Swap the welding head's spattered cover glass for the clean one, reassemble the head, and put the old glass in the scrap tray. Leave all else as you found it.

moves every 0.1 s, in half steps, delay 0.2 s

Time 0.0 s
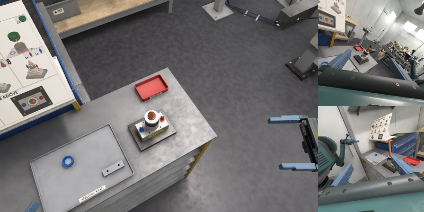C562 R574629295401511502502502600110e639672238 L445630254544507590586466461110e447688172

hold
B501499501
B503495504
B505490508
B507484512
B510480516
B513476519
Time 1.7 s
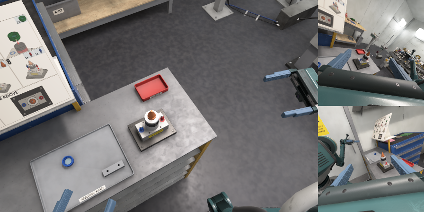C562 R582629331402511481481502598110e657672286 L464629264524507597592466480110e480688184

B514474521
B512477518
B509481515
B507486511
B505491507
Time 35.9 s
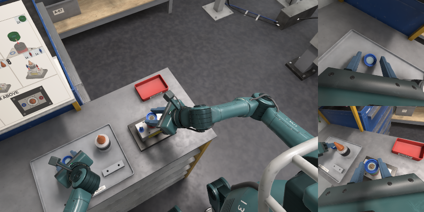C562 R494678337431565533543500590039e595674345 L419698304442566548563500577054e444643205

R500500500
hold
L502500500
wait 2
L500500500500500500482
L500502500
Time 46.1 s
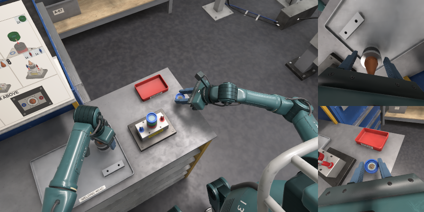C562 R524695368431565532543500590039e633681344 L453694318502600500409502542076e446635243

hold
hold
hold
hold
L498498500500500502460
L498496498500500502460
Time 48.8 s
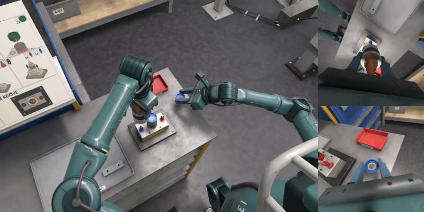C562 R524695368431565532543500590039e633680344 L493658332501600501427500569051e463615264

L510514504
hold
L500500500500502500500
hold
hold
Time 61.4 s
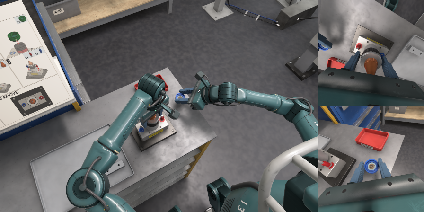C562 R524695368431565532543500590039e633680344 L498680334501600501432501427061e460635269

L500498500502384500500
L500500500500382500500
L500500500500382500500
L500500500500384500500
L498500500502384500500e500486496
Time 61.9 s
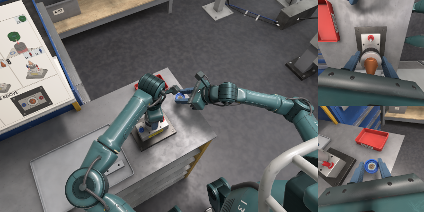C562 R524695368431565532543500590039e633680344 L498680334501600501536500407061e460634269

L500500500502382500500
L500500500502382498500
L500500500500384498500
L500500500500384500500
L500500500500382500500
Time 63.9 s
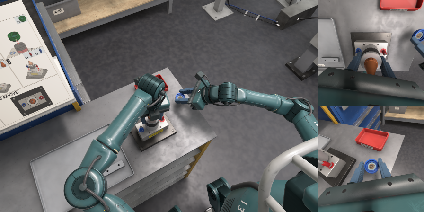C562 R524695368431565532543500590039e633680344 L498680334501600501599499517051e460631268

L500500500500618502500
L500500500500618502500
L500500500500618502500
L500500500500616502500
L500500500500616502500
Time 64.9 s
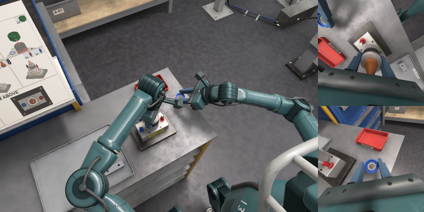C562 R524695368431565532543500590039e633680344 L498680334501600501453501412051e460635269

L500500500500618500500
L500500500500618502500
L500500500500610502500
L500500500500568502500
hold
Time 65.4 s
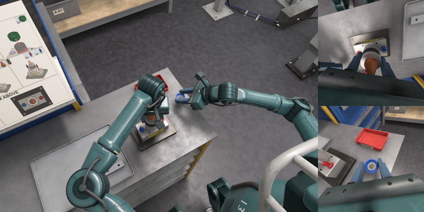C562 R524695368431565532543500590039e633680344 L498680334501600501400501504051e460637269

L500500500500504502500
hold
hold
L500500500500486502510
L500500500500466502500
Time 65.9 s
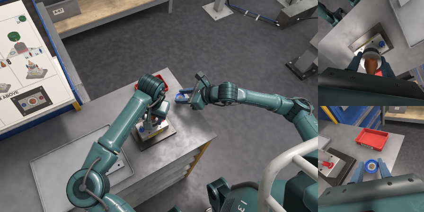C562 R524695368431565532543500590039e633680344 L498680334501600501406501534051e460637269

L500500500500432500500
L500500500500400500500
L500500500500386500500
L500500500500382500500e500488498
L500500500500382500500
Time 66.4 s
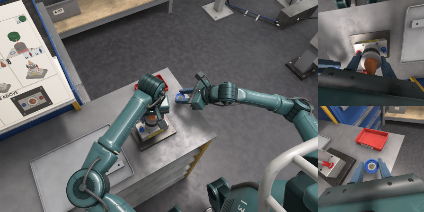C562 R524695368431565532543500590039e633680344 L498680334501600501403501475058e460637269

L500498500500382500500
L500500500500382500500
L500500502500384500500
L500500500502384500500
L500500500502382500500
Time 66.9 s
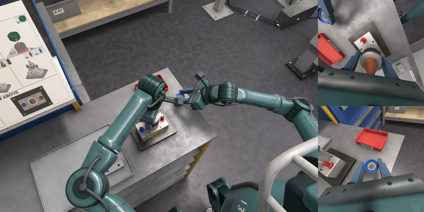C562 R524695368431565532543500590039e633680344 L498680334501600500491500400061e460635269

L500500500500382500500e502488500
L500500500500382500500
L500500500500384500500
L500500500500384500500
L500500500502382500500
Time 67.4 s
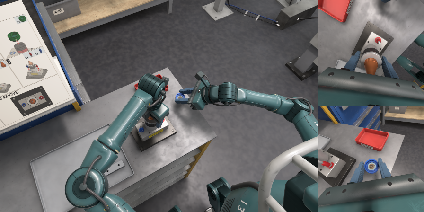C562 R524695368431565532543500590039e633680344 L498680334501600501580500439061e460633269

L500500500502382500500
L498500500500382500500e502484498
L500500500500382500500
L502498500500384500500
L500500500500384500500
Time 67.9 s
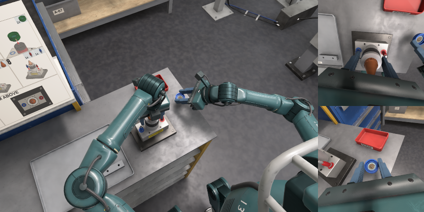C562 R524695368431565532543500590039e633680344 L498680334501600501589499545061e460630268

L498500500502382500500
L500500500502390500500
L500500500500432498500
L500500500
hold
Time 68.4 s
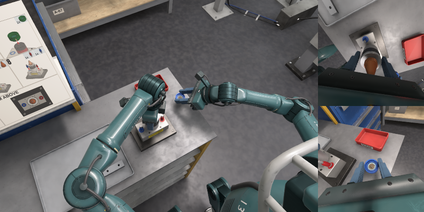C562 R524695368431565532543500590039e633680344 L498680334501600501506499600061e461628268

L500500500500500500500
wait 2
L500500500500514502460
L500500500500534502460
L500500500500568500460
L500500500500598500460
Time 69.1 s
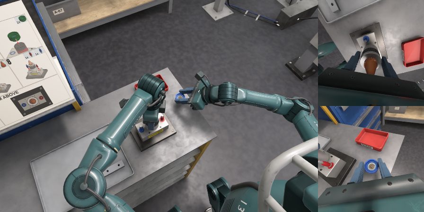C562 R524695368431565532543500590039e633680344 L498680334501600501510499600056e461628268

L500500500500610500490
L500500500500614500490
L500500500500616500490
L500500500498616500500
L500500500498614500500
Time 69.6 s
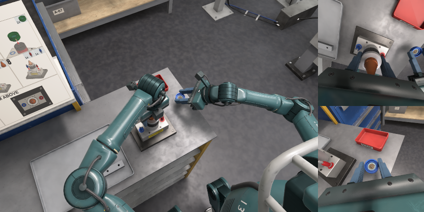C562 R524695368431565532543500590039e633680344 L498680334501600501587499550051e460630268

L500500500500614502500
L500500500500616502500e500500500
L500500500500616502500
L500500500500614502500
L500500500500614502500
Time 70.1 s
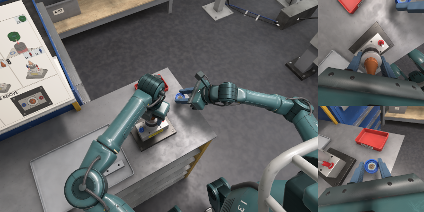C562 R524695368431565532543500590039e633680344 L498680334501600501584499446051e460633268

L500500500500616502500
L500500500500616502500
L500500500500614500500
L500500500500614500500
L500500500500614500500
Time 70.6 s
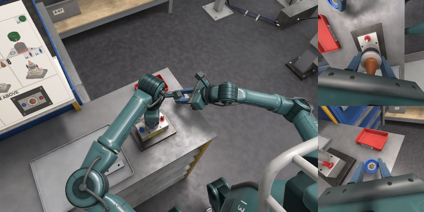C562 R524695368431565532543500590039e633680344 L498680334501600501491501400051e460634269

L500500500500612500500
L500500500500598500500
L500500500500580500500
L500500500500560500500
L500500500500542500500
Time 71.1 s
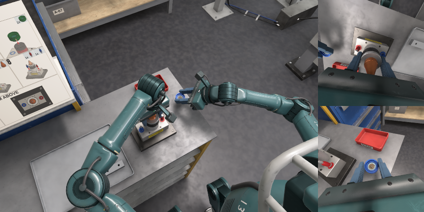C562 R524695368431565532543500590039e633680344 L498680334501600501412501453051e460636269

L500500500500522500500
L500500500500508500500
hold
hold
L502500500500530500500
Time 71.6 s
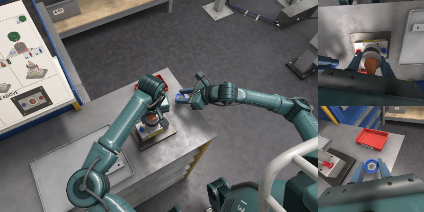C562 R524695368431565532543500590039e633680344 L498680334501600501403501477051e460637269

L502500500500556500500
L502500498500558500500
L500500498500546500500
L500500500500530500500
hold
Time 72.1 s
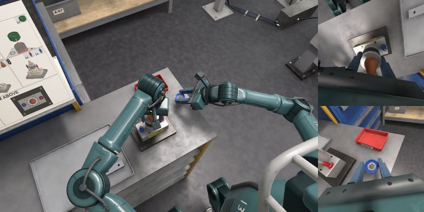C562 R524695368431565532543500590039e633680344 L498680334501600501401501513051e460637269

hold
L500500500500504500516
hold
hold
hold
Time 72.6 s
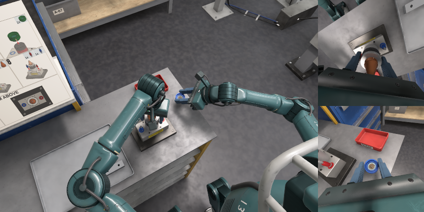C562 R524695368431565532543500590039e633680344 L498680334501600501402501518061e460637269

L500498500500500502500
L500492500500488500500
L500482500500472500500
L500464500500446500500e504474500
L502448500502424500500e506462500
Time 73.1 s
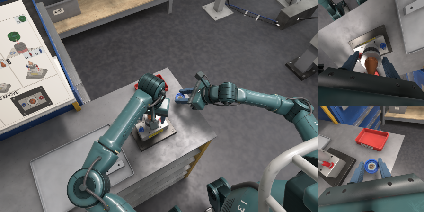C562 R524695368431565532543500590039e633680344 L498679334501600501401501512067e460637269

L500438502504406500500
L498434502508396500500
L498436500516392500500
L494440496522392499500
L488450486526392497500
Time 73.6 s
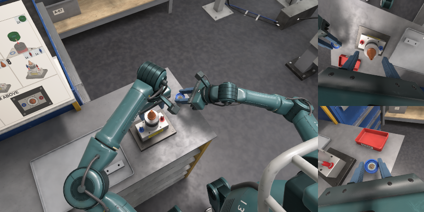C562 R524695368431565532543500590039e633680344 L498664335500600505423503436067e461628268

L481462474530392495500
R490500506500504500500 L477474461534394491500
R478496513500508500500 L473480453538396485500e462488427
R461494523500514498500 L471482449540398479500
R445492535500518498500 L471482449539400475500
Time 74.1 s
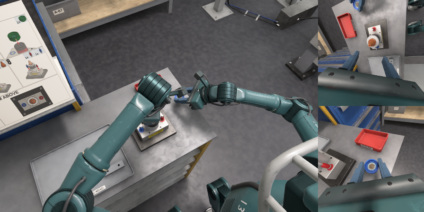C562 R523695369432565534545500590039e632680344 L493653328489596527514529405067e456621257

R431488544500522500500 L473484449541402469500
R425488546500526502500 L473482449545402465500
R429494542500524500500 L471480447547406461500
R439502539502518500500 L473482449547410459500
R453510533502512502500 L475484453545420459500e490512426
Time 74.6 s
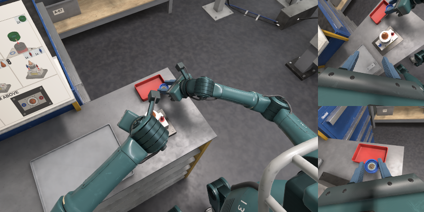C562 R506692380440565546561501579039e611679346 L485648313478585549588538473067e447622236

R467516527 L479486458541432461500
R478516519500502500500 L485488470531452471500
R488512512 L490492482520470482500
L494498492508486492500
L500500498502496498500
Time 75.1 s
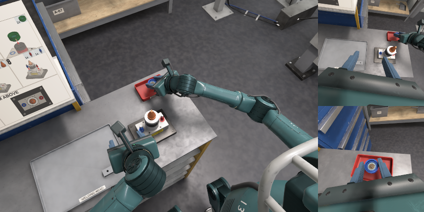C562 R496696387443565551567500574039e597677344 L479644302470573562592504539067e444626218

R500500500
hold
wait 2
R500502500
R500506498
R500510498
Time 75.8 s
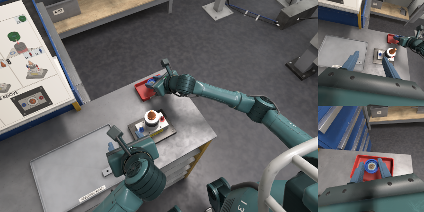C562 R495696388443565551567500574039e597677344 L479644302470572562590501543067e444627217

R498512498
R498512498
R500512498
R500512498
R500512500
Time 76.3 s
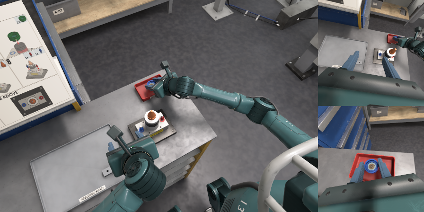C562 R495699387443565551567500574039e597679343 L479644302470572562590501543067e444627217

R500510500
R500510500
R500510500
R500512500
R500512500
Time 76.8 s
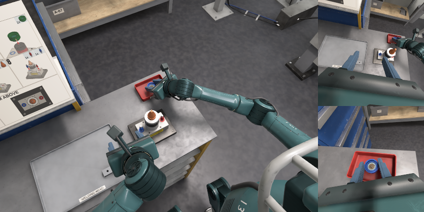C562 R495702387444565551567500574039e597680342 L479644302470572562590501543067e444627217

R500512500
R500512500
R500500500
hold
hold
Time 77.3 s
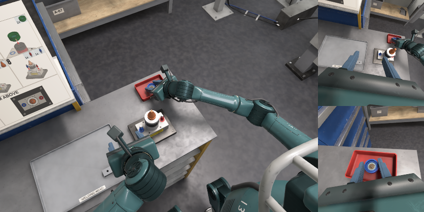C562 R495704387443564551567500574039e597681342 L479644302470572563590501543067e444627217

hold
hold
hold
R500500500500500500517
hold
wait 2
